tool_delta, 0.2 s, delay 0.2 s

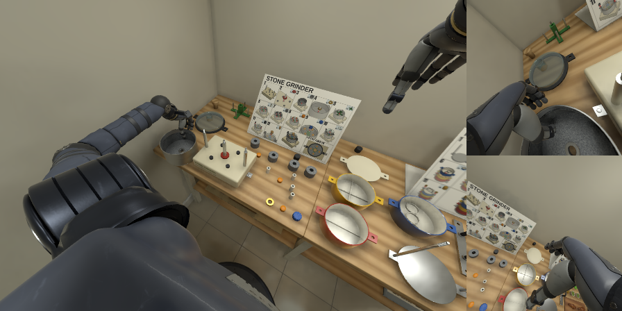R 319 192 308, 0 100 0, 64 0 77, 96, tips 15 -12 123, 21 106 124, 4 106 125, -13 107 122, -28 104 102. L -225 594 623, -3 100 -8, -34 -9 -94, 46, tips 15 -16 124, 21 -77 125, 4 -77 125, -12 -78 121, -27 -80 109. Base. Head 40 52. Camera 674, 0 78 62, 100 0 0

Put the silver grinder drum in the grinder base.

L500499510500500500501t500500500i500500500m500500500r500500500l500500500 E500500
